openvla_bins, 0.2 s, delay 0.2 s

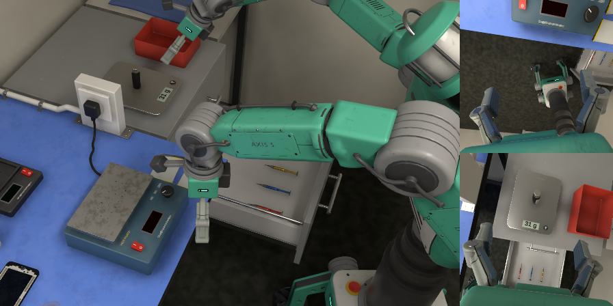R -143 -277 1465, -52 43 74, 34 -69 64, 116. L -52 111 1070, -5 67 74, -2 -74 67, 116. Base. Camera 1450, 5 -67 -74

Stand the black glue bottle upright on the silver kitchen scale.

129 128 128 128 128 128 255 128 128 128 128 128 128 255 128 128 128
